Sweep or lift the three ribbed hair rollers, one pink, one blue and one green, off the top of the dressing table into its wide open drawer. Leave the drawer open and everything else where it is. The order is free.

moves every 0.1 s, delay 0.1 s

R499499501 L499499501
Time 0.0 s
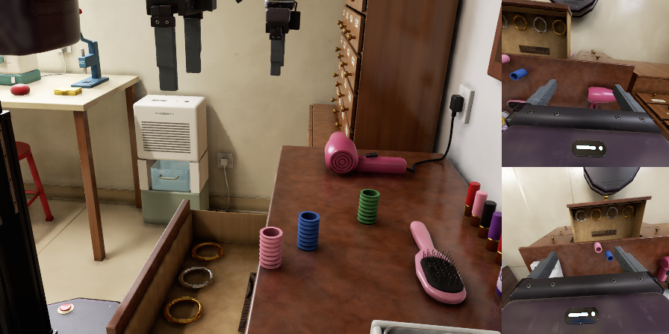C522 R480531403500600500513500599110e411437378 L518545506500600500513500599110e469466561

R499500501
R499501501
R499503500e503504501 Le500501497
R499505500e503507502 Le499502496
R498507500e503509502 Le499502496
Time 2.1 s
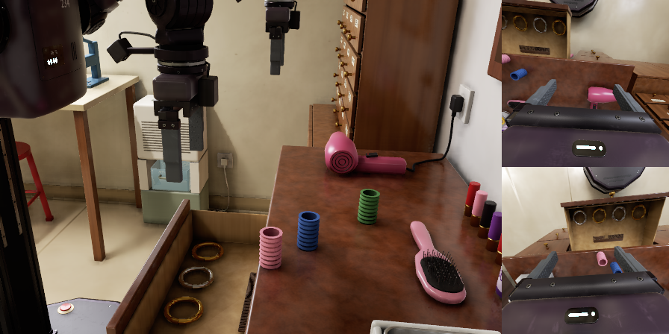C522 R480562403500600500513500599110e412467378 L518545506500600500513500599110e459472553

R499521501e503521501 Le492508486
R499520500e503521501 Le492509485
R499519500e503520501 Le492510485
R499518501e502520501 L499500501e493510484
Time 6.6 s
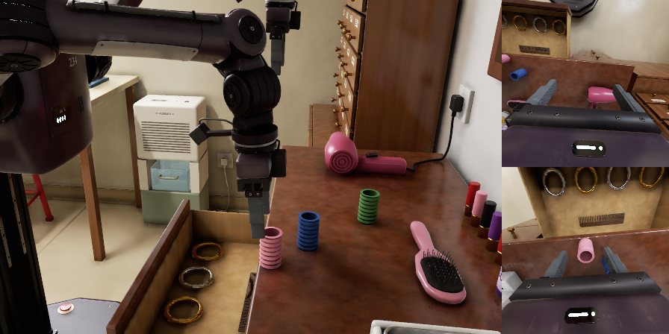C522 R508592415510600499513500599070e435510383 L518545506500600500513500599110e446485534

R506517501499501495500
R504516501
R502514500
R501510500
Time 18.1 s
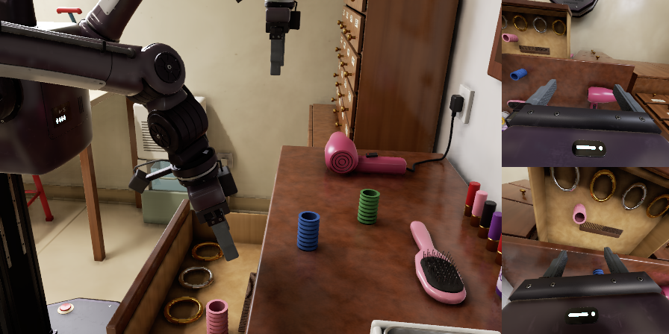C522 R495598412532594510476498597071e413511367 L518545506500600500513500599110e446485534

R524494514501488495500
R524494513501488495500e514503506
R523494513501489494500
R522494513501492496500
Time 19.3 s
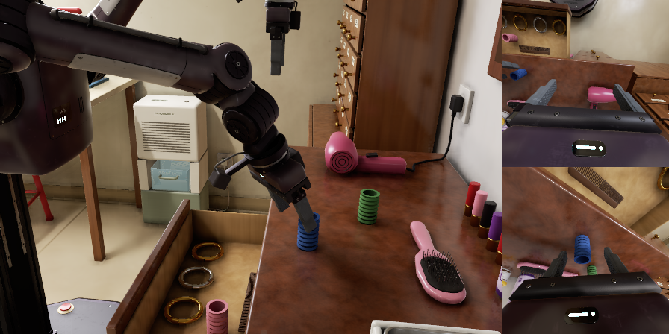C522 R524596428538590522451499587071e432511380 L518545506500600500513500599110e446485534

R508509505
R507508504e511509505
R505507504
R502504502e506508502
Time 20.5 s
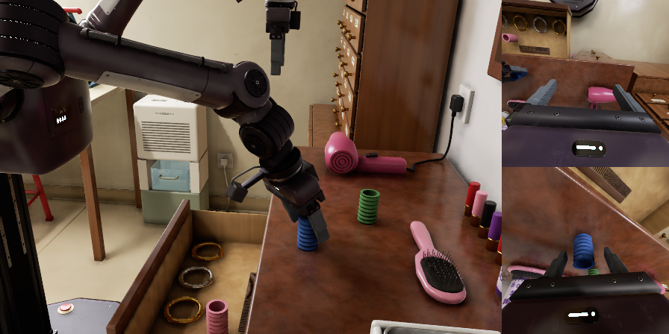C522 R530601430538590522451499587071e438515383 L518545506500600500513500599110e446485534

R499499501500500500497
hold
R499499500500500500497
hold
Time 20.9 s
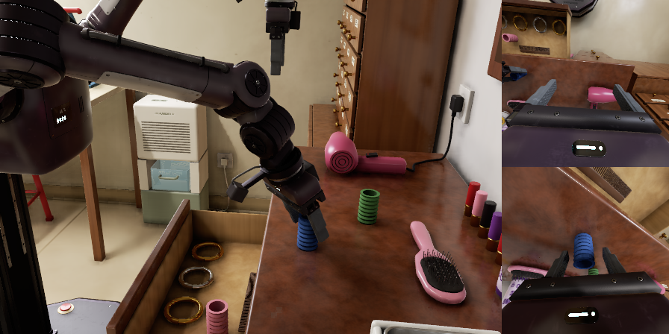C522 R530601430538590522451499587065e438515383 L518545506500600500513500599110e446485534

R499499500499500500497
hold
R499499501500500499497
hold
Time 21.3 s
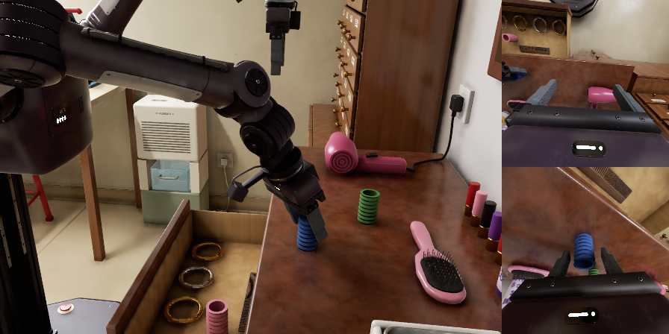C522 R530601429538590522451500587059e438515383 L518545506500600500513500599110e446485534

R499499501500500500497
hold
R499499501500500500497
hold
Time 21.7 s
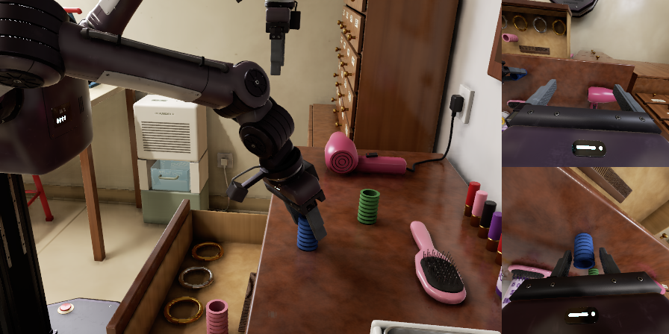C522 R530601430538590522451500587053e438515383 L518545506500600500513500599110e446485534

R499499500500500500497
hold
R499499500500500500497
hold
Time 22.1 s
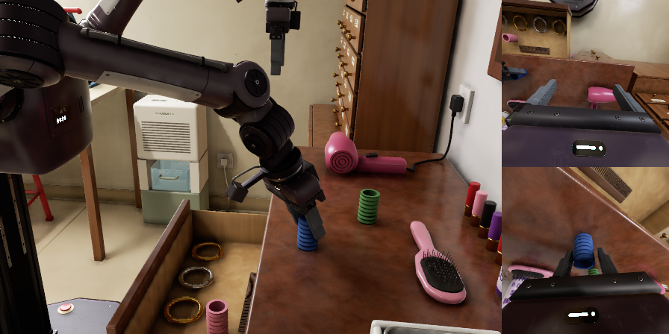C522 R530601429538590522451500587047e438515383 L518545506500600500513500599110e446485534

R499499501500500500497
hold
R499499501500500500497
hold
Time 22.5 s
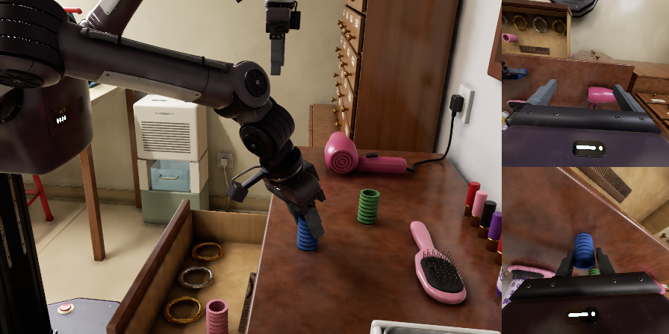C522 R530601429538590522451500587041e438515383 L518545506500600500513500599110e446485534

R499499500500500500497
hold
hold
R499499501
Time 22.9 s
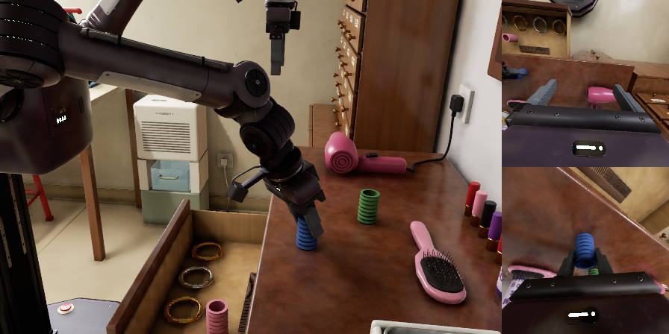C522 R530601429538590522451499587037e438515383 L518545506500600500513500599110e446485534

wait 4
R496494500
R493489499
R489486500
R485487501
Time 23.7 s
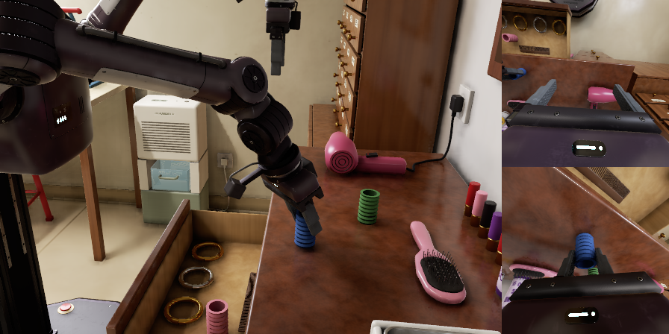C522 R528599429538590522451499587037e436514382 L518545506500600500513500599110e446485534

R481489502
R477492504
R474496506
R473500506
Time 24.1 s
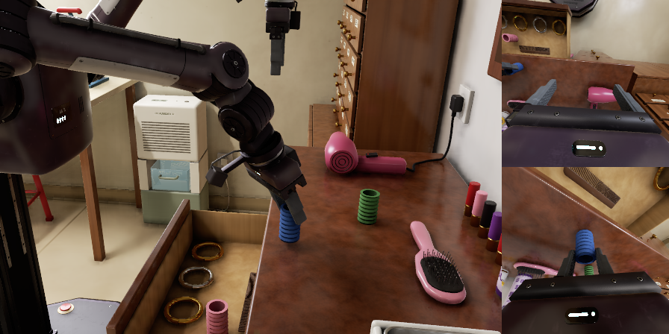C522 R521595430538590522451499587037e431511378 L518545506500600500513500599110e446485534

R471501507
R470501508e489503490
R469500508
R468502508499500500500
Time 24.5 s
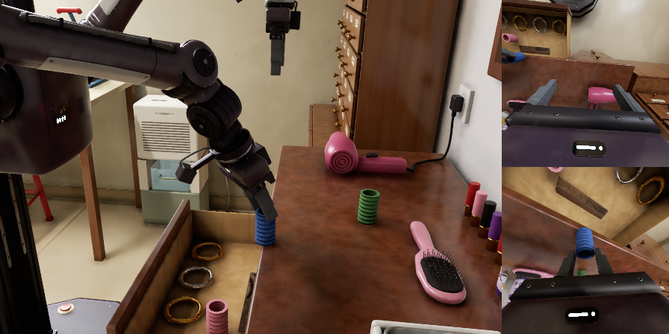C522 R508595433538590522451500587037e424511373 L518545506500600500513500599110e446485534

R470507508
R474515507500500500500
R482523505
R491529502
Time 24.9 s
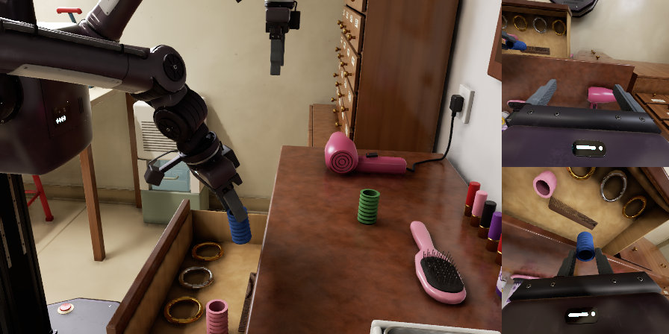C522 R495599436539590521451500587037e420513370 L518545506500600500513500599110e446485534

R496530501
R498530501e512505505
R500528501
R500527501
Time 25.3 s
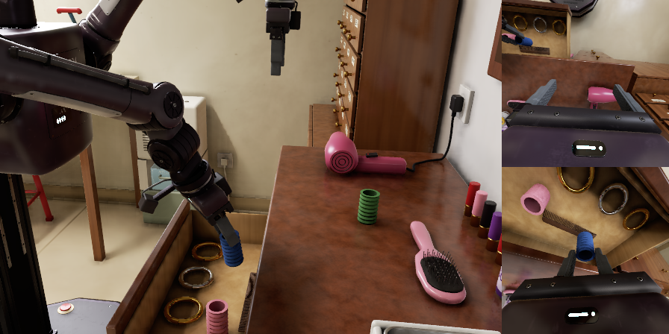C522 R493612437538590522451500587037e423516370 L518545506500600500513500599110e446485534

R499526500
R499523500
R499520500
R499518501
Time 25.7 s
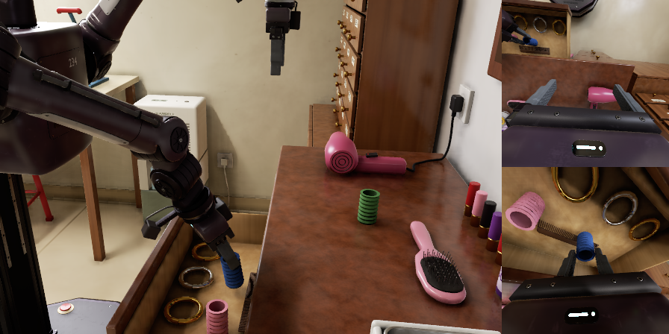C522 R493624436538590522451500587037e428520372 L518545506500600500513500599110e446485534

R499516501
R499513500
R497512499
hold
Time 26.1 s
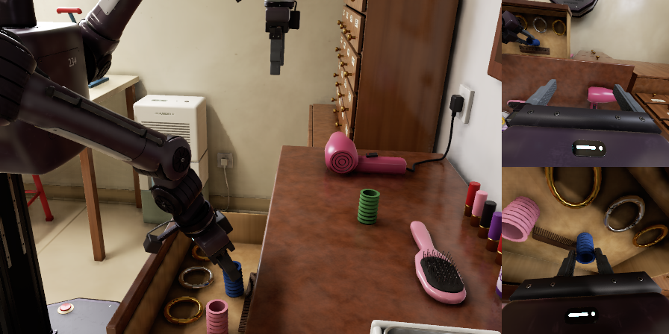C522 R494630437539589522451500587037e430524372 L518545506500600500513500599110e446485534

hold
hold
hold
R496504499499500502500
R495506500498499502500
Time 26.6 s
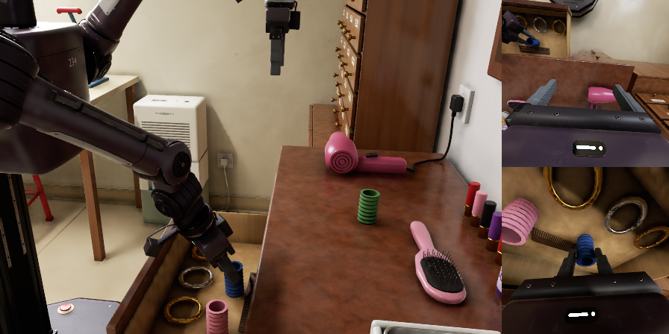C522 R494631437539589522451500587037e431524372 L518545506500600500513500599110e446485534

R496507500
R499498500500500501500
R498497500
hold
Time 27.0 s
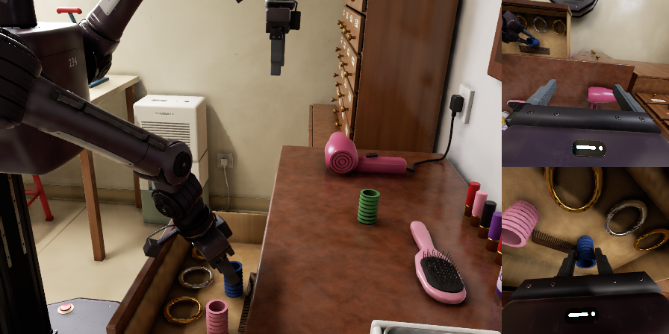C522 R493632437538590521451500587037e431524373 L518545506500600500513500599110e446485534

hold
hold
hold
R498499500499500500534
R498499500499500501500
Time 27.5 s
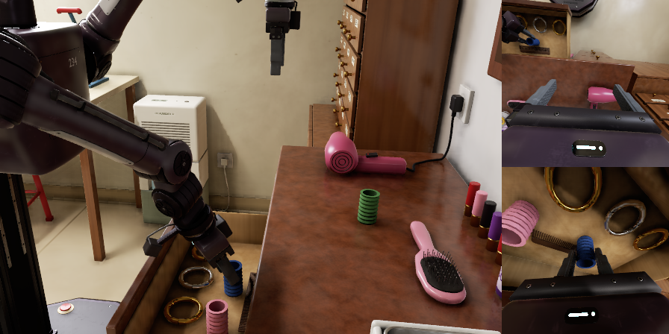C522 R493632437538590521451500587037e431524373 L518545506500600500513500599110e446485534

hold
hold
hold
hold
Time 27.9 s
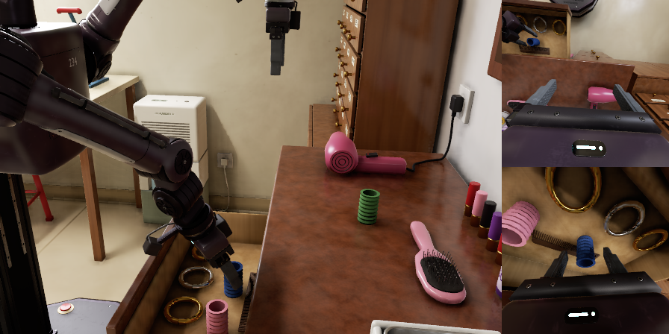C522 R493632437537591521451500587071e431523373 L518545506500600500513500599110e446485534

hold
hold
R499495500 L501503498500501499460
R499491500 L504505494499501498500
R499488500 L505507492499502497500e503502503
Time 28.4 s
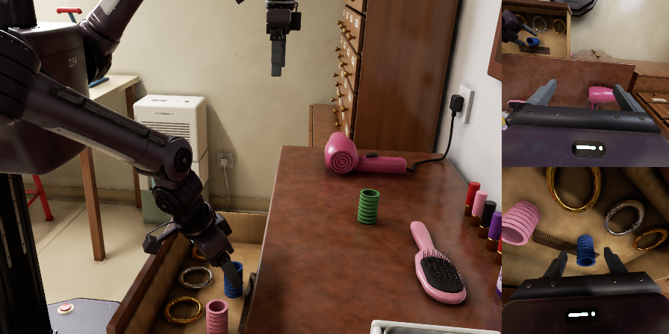C522 R493630436537590521451500587071e431523373 L519546505501600500514500599110e446485534

R498487500 L506507492499502497500
R498485500 L506508490498502496500
R498484500 L508510489498503496500
R499483500 L509510489499503496500
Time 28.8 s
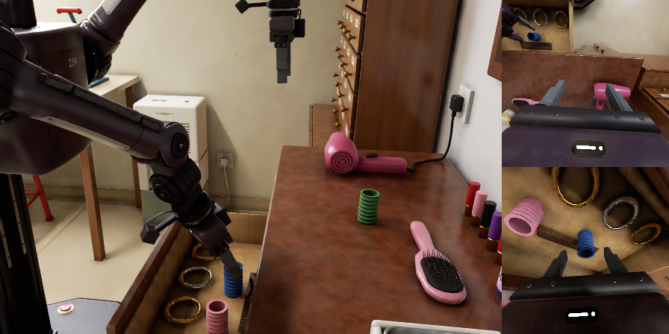C522 R492624436537590521451500587071e429520372 L522549501506600498517501599073e448486537

R498483499 L509510487499503495500
R498481500 L509511486498504495500e506505502
R498480501 L509512486498504495500
R498479500 L511512485498504495500
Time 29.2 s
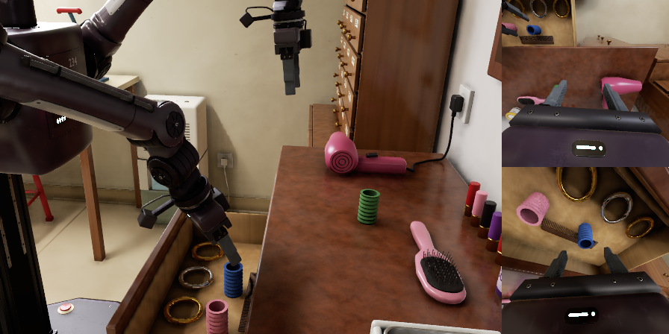C522 R492618436537590521451500587071e425517371 L526554495511599496522501598070e451489538

R497479497500501500500 L512513484498504495500
R496478495500503501500 L513514483498504494500
R495478494499504502500 L512514483498504494500e514515499
R494479493499504502500 L512514483497504494500
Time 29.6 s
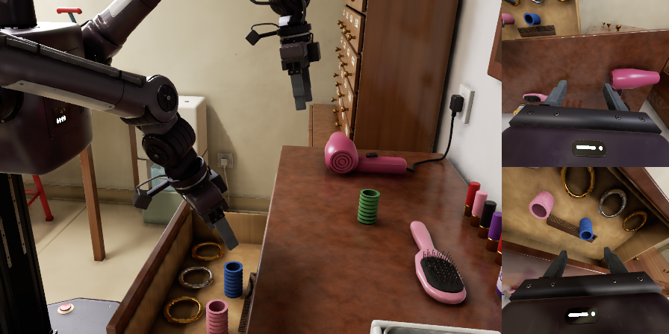C522 R491607434537591520453500588071e420513369 L532561487520598492529502596070e454492537

R494480491499504502500 L513514484497504494500
R493481487499504502500 L512513483498505494500
R492483485499505502500 L513514481498505494500
R491485483499505503500 L513515481498504494500
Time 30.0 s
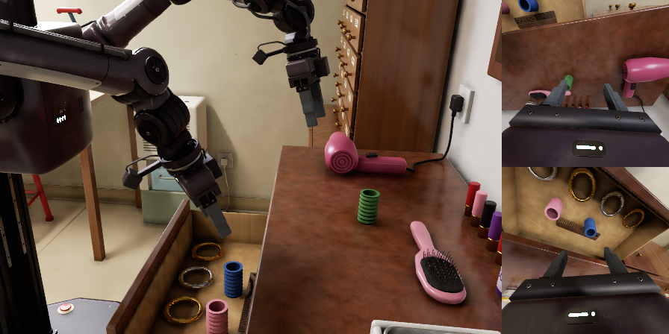C522 R488599429536592516459500591071e414510368 L538567479527595488535502594070e459498536

R492486482499504503500 L513515482498504493500
R492486481499504502500 L513514482498505493500
R491487480499505502500e486506493 L513514482498505494500
R491489480499505502500 L513514481498504494500
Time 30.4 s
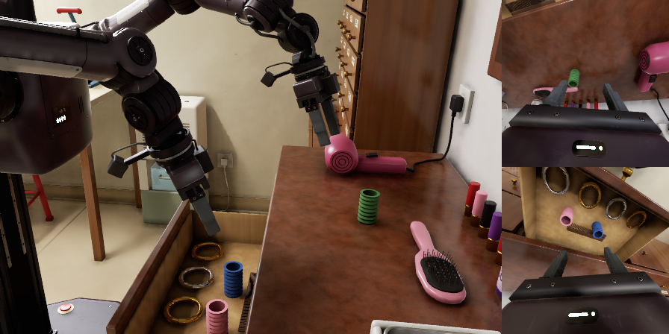C522 R485593420533593513465499594071e407510365 L545574470535592483542501591070e462503533

R492489481499504502500 L513515482498504494500
R492489482499504502500 L512515484498504495500
R491489482499504502500 L511516486498503496500e509522488
R492489482499504502500 L511516488
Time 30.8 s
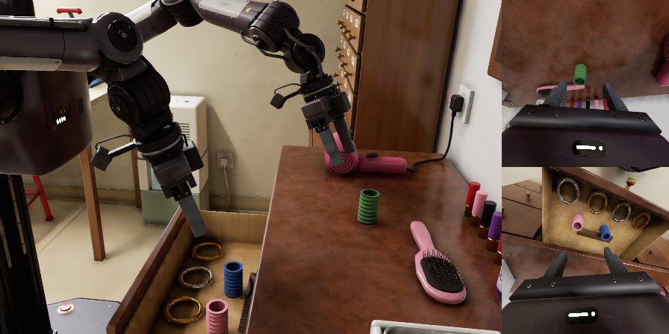C522 R481589412531594510471499596071e400513362 L550580462540589479547500588070e465509528

R492489482499504502500 L510516489
R492489482499504502500 L509516490
R492489484499504502500e493497499 L508516492
R493489485499504502500e493492501 L508516494e503525481
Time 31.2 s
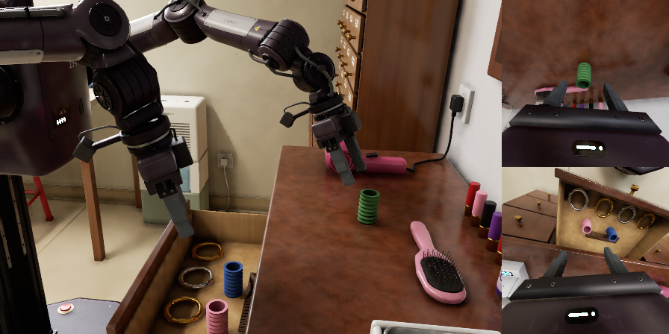C522 R478584404529595508477499597071e395515360 L555588457541588478548500588070e467518521

R493490486499503502500e492491503 L507516495
R494491488499503501500e493491504 L506517497
R494491489499503501500e494490504 L506514497
R494493489499503501500 L505512498
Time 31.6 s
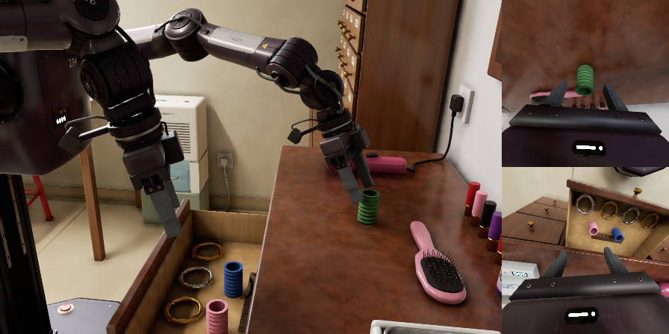C522 R475580397527596505483500598071e390513360 L559597454541588478548500588070e468527515

R495494490499502501500e496493503 L504512498
R496494491500502502500 L504510499
R496494493500502501500e498493504 L502508499
R497496497 L500504500
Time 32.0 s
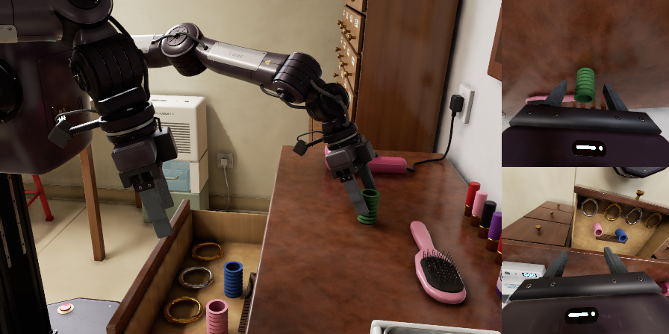C522 R473577392525597504486500599071e387510361 L562602452541588478548500588070e467534508

R498498500
hold
hold
hold
L498499502500500500497
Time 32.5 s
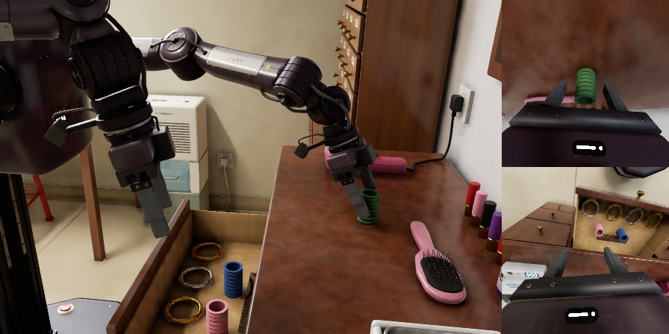C522 R473577391525597504487500599071e386509362 L562603452541588478548500588070e466536507

hold
L497499502
hold
hold
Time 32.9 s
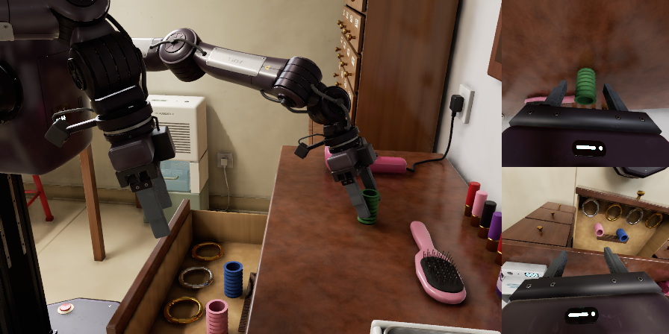C522 R473577391525597503487500599071e386509362 L563603452541588478548500588068e466537506

L497499502500500500497
hold
L497499502500500500497
hold
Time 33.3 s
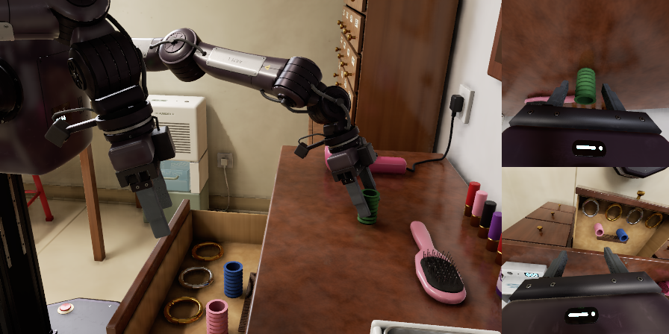C522 R473577391525597503487500599071e386509362 L562602452541588478548500588061e466537506

L497499502500500500497
hold
L498500502500500500497
hold
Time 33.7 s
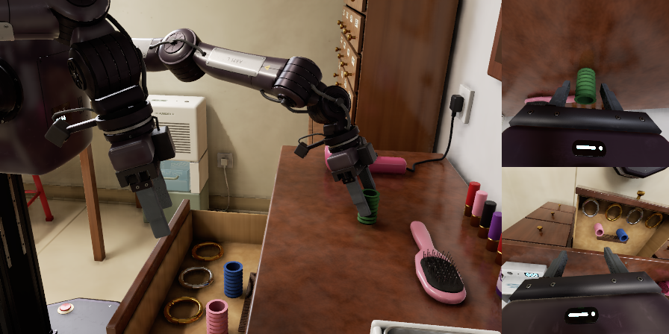C522 R473577391525597503487500599071e386509362 L562602452541589478548500588055e466537506

L497499502499500500497
hold
L497499503500500499497
hold
